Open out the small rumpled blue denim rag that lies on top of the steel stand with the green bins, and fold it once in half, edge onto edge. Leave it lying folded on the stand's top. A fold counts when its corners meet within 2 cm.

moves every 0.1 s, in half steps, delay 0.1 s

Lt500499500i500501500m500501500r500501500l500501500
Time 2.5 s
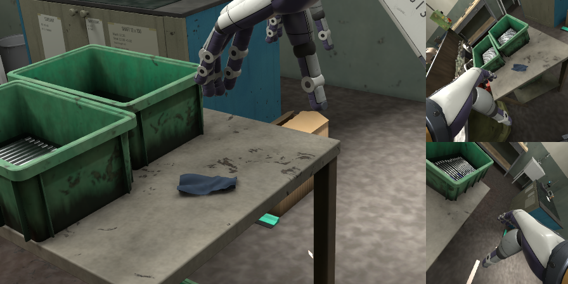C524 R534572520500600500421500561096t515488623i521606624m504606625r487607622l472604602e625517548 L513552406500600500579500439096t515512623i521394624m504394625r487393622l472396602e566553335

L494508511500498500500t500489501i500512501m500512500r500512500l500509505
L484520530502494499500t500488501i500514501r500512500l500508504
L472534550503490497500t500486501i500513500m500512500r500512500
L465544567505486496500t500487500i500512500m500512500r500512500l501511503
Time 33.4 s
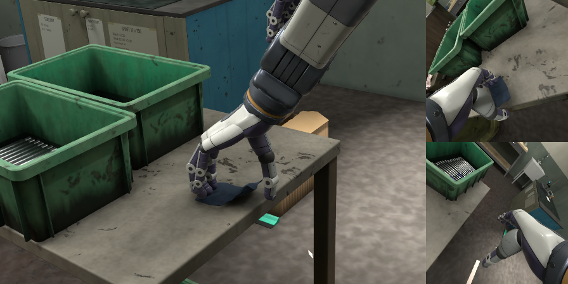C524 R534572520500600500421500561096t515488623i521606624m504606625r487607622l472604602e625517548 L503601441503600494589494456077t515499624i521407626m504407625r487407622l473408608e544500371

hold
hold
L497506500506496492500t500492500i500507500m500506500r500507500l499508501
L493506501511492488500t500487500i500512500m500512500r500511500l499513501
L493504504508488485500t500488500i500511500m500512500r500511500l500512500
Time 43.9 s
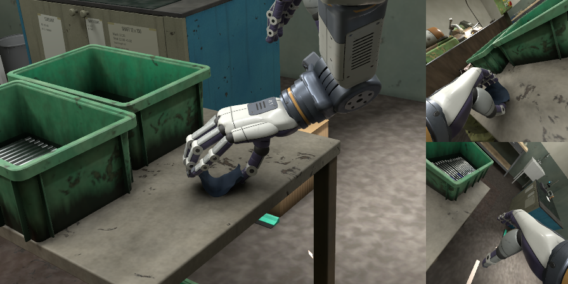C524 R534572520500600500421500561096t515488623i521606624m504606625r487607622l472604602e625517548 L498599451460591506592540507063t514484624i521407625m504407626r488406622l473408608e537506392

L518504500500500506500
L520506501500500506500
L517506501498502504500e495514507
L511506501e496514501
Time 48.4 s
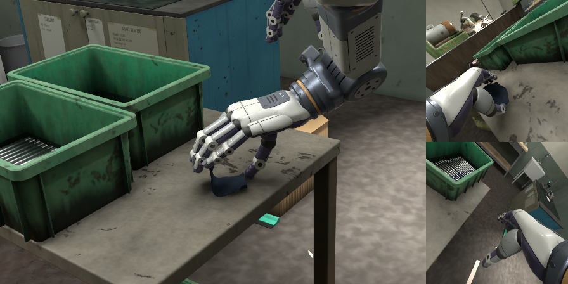C524 R534572520500600500421500561096t515488623i521606624m504606625r487607622l472604602e625517548 L501598452459591499589541522071t514484625i521398625m504398626r487395622l473400604e535509398

L500502500t500498500
Lt500495500
Lt501494499
Lt501494499
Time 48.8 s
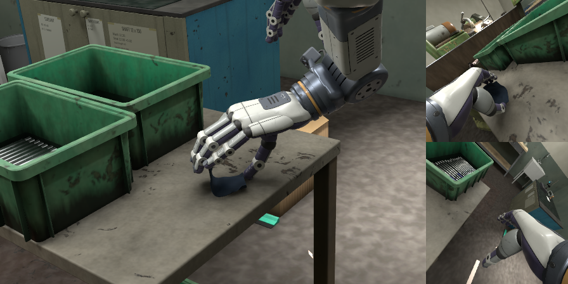C524 R534572520500600500421500561096t515488623i521606624m504606625r487607622l472604602e625517548 L501599452458591498589541522068t514481625i521398625m504398626r487395622l473400604e535509399

Li501496499m500510500r500506500l499508504
Li501507502m500514501r499514502l495507503
Li502515503m499512501r498515502l496506503
Li502515503m499508502r497515501
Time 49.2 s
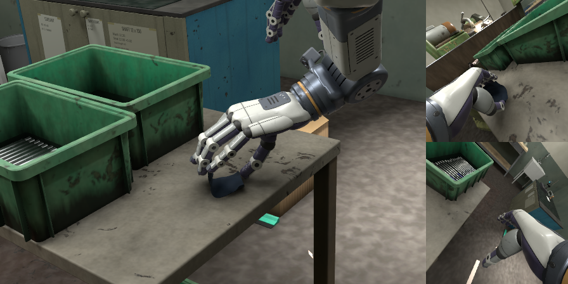C524 R534572520500600500421500561096t515488623i521606624m504606625r487607622l472604602e625517548 L501599452458591498589541522056t515476624i522401626m504409626r487405623l470408608e535509399

Li501515502m499508502r498514500
Li500515501m500508502r500512500
Li499515500m500510501r501511500l500501500
Li499515499m500510500r501510500
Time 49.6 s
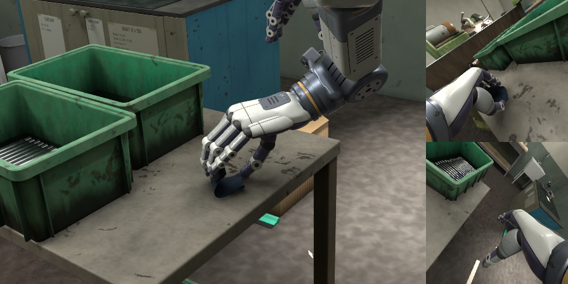C524 R534572520500600500421500561096t515488623i521606624m504606625r487607622l472604602e625517548 L501599452458591498589541522040t515476624i523422629m503419629r485422624l469408608e535509399

Li499514498m500511499r501510500l500502500
Li499514497m501511498r501510499l501505501
Li499510497m501511498r501510499l502506501
Lm501510498r501510498l502506501
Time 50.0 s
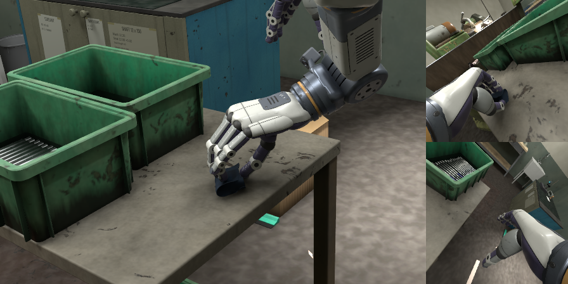C524 R534572520500600500421500561096t515488623i521606624m504606625r487607622l472604602e625517548 L501599452458591498589541522024t515476624i521441626m503433627r486435623l469412609e535509399

Lm500509498l501505500
Ll501504500
Ll501504500
Ll501504500
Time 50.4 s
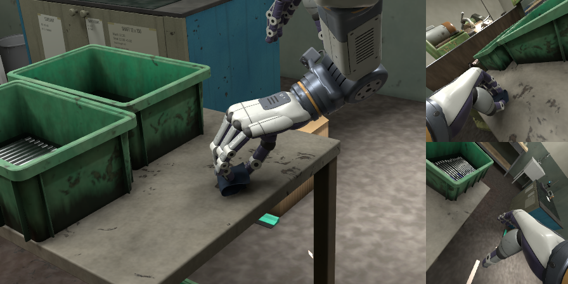C524 R534572520500600500421500561096t515488623i521606624m504606625r487607622l472604602e625517548 L501599452458591498589541522017t515476624i521444625m504444625r487443622l472420610e535509399

Lt498513500l501504500
Lt498511500
hold
Lt499504500
Lt499505500
Lt500503500
Lt500501501
Lt501499501
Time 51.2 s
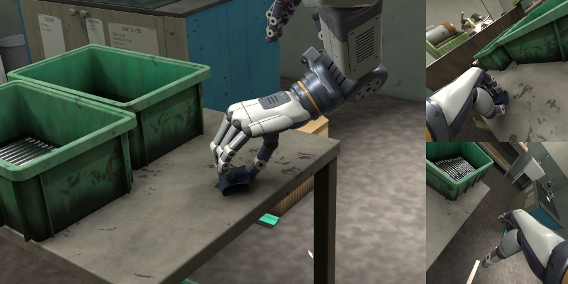C524 R534572520500600500421500561096t515488623i521606624m504606625r487607622l472604602e625517548 L501598452458591499589541522027t514485624i521444625m504444625r487443622l472423610e535509399

Lt501497501
Lt501499501
Lt501502501
Lt500506500
Lt499511499
L500502500502500499500t499516499
L497504500504500486500t498516498
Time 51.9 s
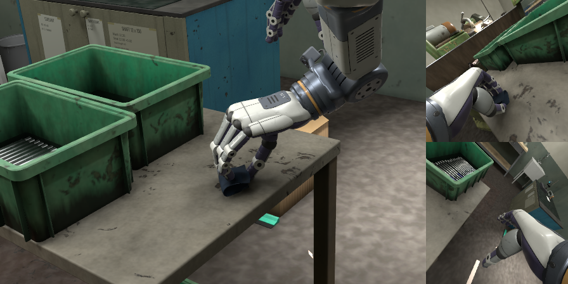C524 R534572520500600500421500561096t515488623i521606624m504606625r487607622l472604602e625517548 L501598452458591499589541522026t514485625i521444625m504444625r487443622l472423610e535509399

L496506498506500471500
L493508498508500464500t499509498
L494506500506500476500t499501499
hold
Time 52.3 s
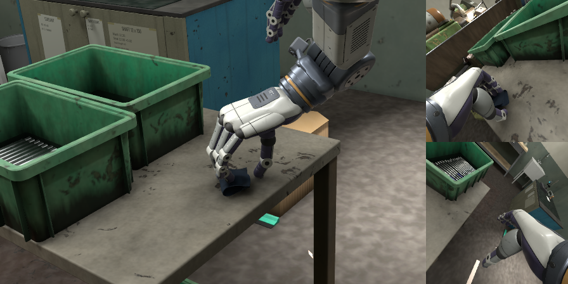C524 R534572520500600500421500561096t515488623i521606624m504606625r487607622l472604602e625517548 L501599452474596502594525523039t513498623i521444625m504444625r487443622l472423610e536508392

Lt499498500
L500500500500500500500
hold
hold
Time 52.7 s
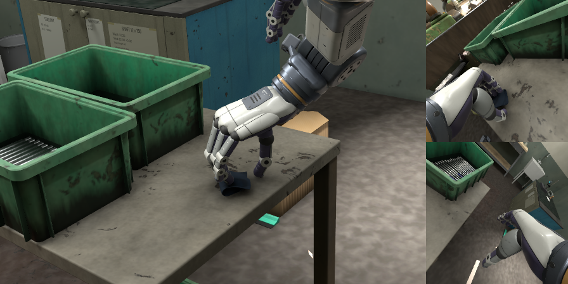C524 R534572520500600500421500561096t515488623i521606624m504606625r487607622l472604602e625517548 L501600452477597503595521523037t512496623i521444625m504444625r487443622l472423610e536508391

L500500500500500497500
L497502500505500485500
L494504500509500471500
L490506498511500464500
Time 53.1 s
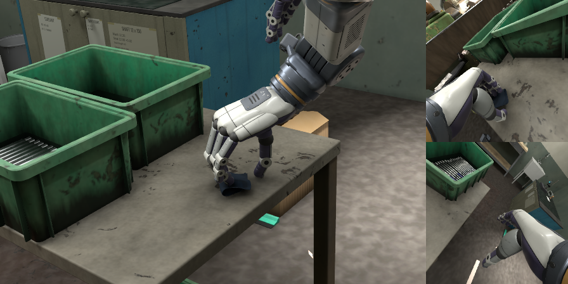C524 R534572520500600500421500561096t515488623i521606624m504606625r487607622l472604602e625517548 L501600452479598504595519523037t512496623i521444625m504444625r487443622l472423610e536508389

L490504498510500462500e506496474
L489504499510500462500e507486486
L489502499510500462500e505492488
L489502499510500462500e502504487
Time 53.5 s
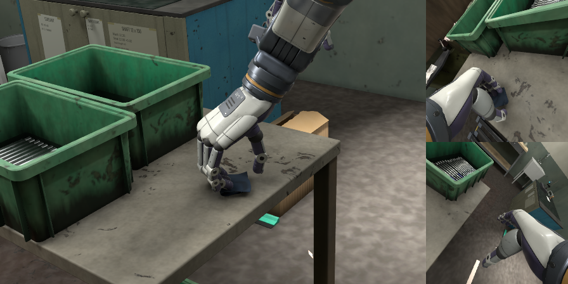C524 R534572520500600500421500561096t515488623i521606624m504606625r487607622l472604602e625517548 L500601452508599512596489524037t512496623i521444625m504444625r487444622l472423610e537507384

L490502498510500462500e499508493
L492502499508500467500e498504501
L493500498508500472500
L494502500506500479500e497508503
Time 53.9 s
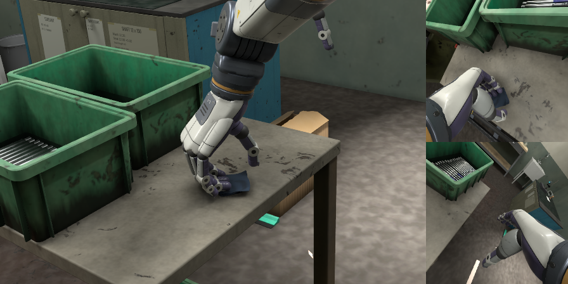C524 R534572520500600500421500561096t515488623i521606624m504606625r487607622l472604602e625517548 L498601452532593519590464523037t512496623i521444625m504445625r487444621l472424610e538508382

L496500498503502485500
L497496500
L500492500
L500482500500498506500
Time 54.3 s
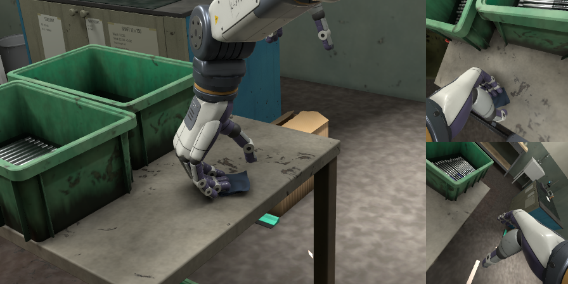C524 R534572520500600500421500561096t515488623i521606624m504606625r487607622l472604602e625517548 L498601452543588521586453521037t512496623i521444625m504445625r487444621l472424610e537509383

L503474500498498513500
L506464500496500522500
L507460502494500529500e518452503
L508462503492500533500
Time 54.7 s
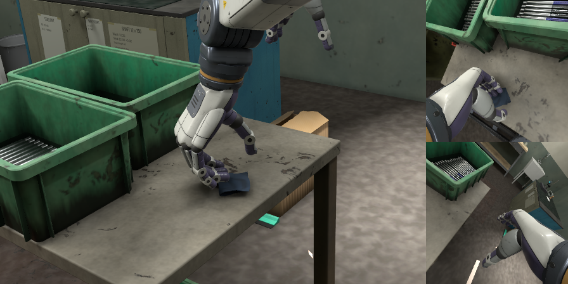C524 R534572520500600500421500561096t515488623i521606624m504606625r487607622l472604602e625517548 L498596452535592520589461522037t512496623i521444625m504444625r487444621l472424610e539505382

L510470502492500531500
L507484502494500518500
L503496500498500507500
hold
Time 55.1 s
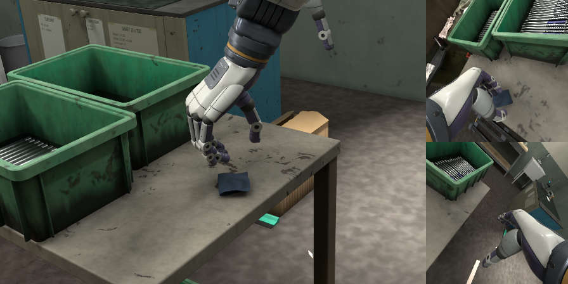C524 R534572520500600500421500561096t515488623i521606624m504606625r487607622l472604602e625517548 L499590453516598515595480524037t512496623i521444625m504444625r487444621l472424610e542497383

hold
L506494492494504505500t503489502i500488501m500486501r500486501l500496500
L514490483489508512500t503501501i500467500m500465500r501472501l501488500
L525486473487512519500t503507501i500467500m500469500r501466500l501485498
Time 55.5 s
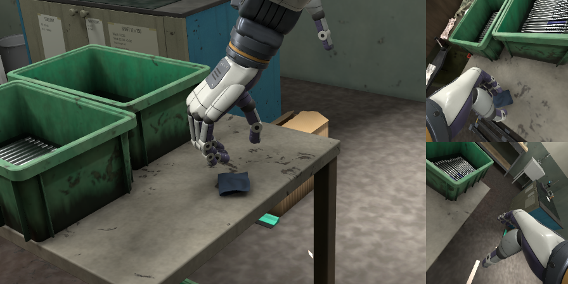C524 R534572520500600500421500561096t515488623i521606624m504606625r487607622l472604602e625517548 L499590452516598515595481523037t512496623i521444625m504444625r487443622l472423610e542496383

L530484464486514523500t501510500i500476499l501490498
L530488458486516523500m500491499r500488499l500493497
L527492455488520523500l499494498
L524498458496522522500
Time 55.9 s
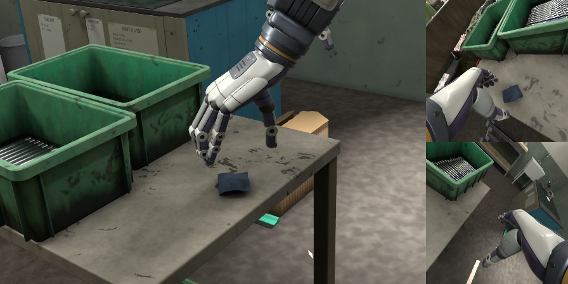C524 R534572520500600500421500561096t515488623i521606624m504606625r487607622l472604602e625517548 L504587445500600503599499514077t515500624i521407625m504409625r488407622l473408608e546492379

L521500458500524521500
L521502458503524521500
L521504458503526521500
L520504456503526521500
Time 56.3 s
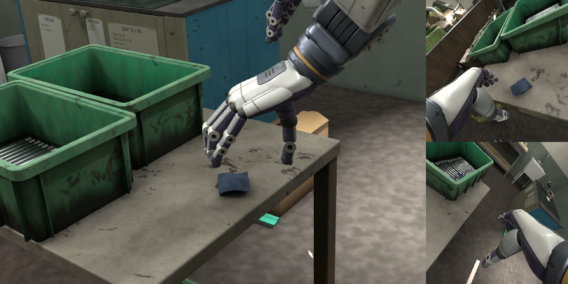C524 R534572520500600500421500561096t515488623i521606624m504606625r487607622l472604602e625517548 L509586436485599502599515498080t515501624i521406625m504406625r488405622l472404607e549495366

L520504453503526521500e538552406
L522506452503524521500e548546411
L522506455503524521500e550524430
L518506463503522519500
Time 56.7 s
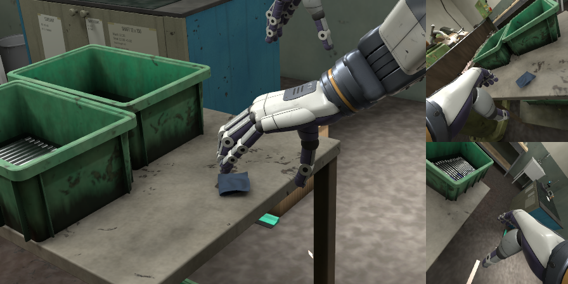C524 R534572520500600500421500561096t515488623i521606624m504606625r487607622l472604602e625517548 L512587427470595508593531480080t515501624i521406625m504406625r488405622l472404607e557504347

L514504470502518514500
L508504482499508508500
L503502492
L500502497500500500500
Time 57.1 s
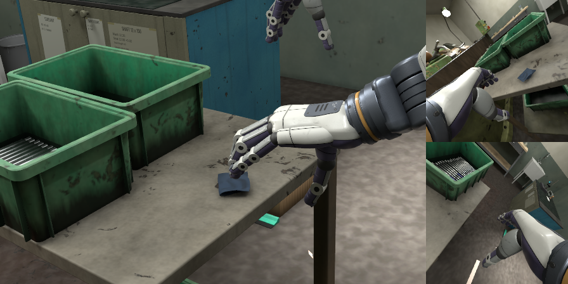C524 R534572520500600500421500561096t515488623i521606624m504606625r487607622l472604602e625517548 L515587421462591514586541470080t515501624i521406625m504406625r488405622l472404607e564503341

hold
hold
hold
hold
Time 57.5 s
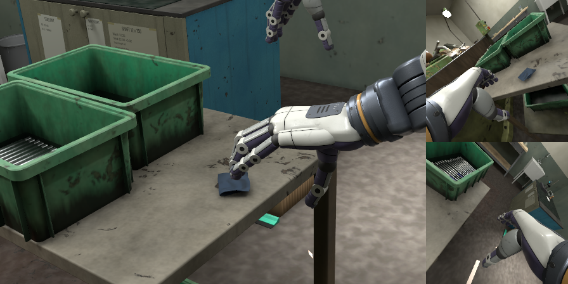C524 R534572520500600500421500561096t515488623i521606624m504606625r487607622l472604602e625517548 L515588420462591514586541469080t515501624i521406625m504406625r488405622l472404607e564503341

hold
hold
hold
hold
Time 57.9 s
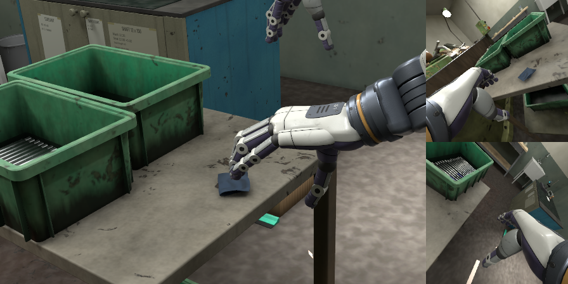C524 R534572520500600500421500561096t515488623i521606624m504606625r487607622l472604602e625517548 L515588420462591514586541470080t515501624i521406625m504406625r488405622l472404607e564503341

hold
hold
hold
hold
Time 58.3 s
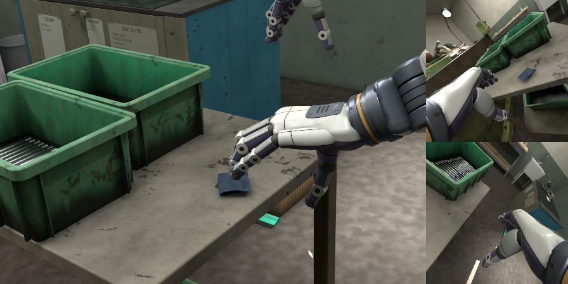C524 R534572520500600500421500561096t515488623i521606624m504606625r487607622l472604602e625517548 L515588420462591514586541470080t515501624i521406625m504406625r488405622l472404607e564503341

done
